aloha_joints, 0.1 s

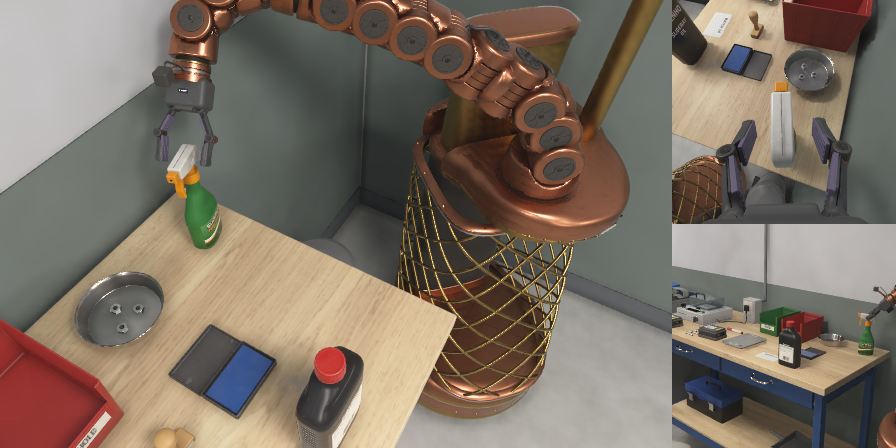R joints 106 20 3 4 42 32 -80, 22 -728 1111, 64 -30 -71, -42 -91 0, 66. Torso joints 580. Camera 718 -638 1706, -62 16 -77, 26 97 0
[1.846, 0.353, 0.050, 0.078, 0.737, 0.556, -1.389, 0.69, 0.580]

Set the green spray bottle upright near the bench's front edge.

[1.846, 0.353, 0.051, 0.077, 0.737, 0.557, -1.389, 0.27, 0.580]
